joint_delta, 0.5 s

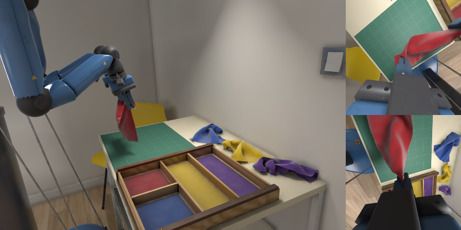R joints -28 -5 121 -5 -102 -64, 409 -60 1029, 26 5 -96, 96 1 26, 6. L joints -17 -9 125 5 -99 -28, 407 96 1033, 26 -17 -95, -71 -70 -7, 2. Torso joints 837. Base. Camera 195 -1021 1286, 37 88 -31, 91 -41 -7

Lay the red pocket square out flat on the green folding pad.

R495502505499486518494 L499493511497500500502 B500500500
